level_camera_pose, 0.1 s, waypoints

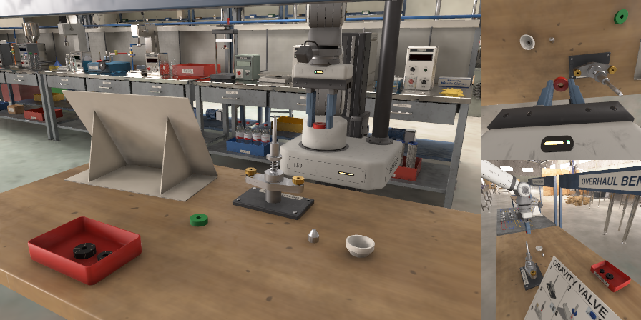R 168 185 815, 0 100 0, -86 0 51, 29. Base. Camera 420, 0 31 95, 100 1 0
R542546454500600500414500551029 B500500500

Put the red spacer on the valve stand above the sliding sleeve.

R535541461499600500414500551026
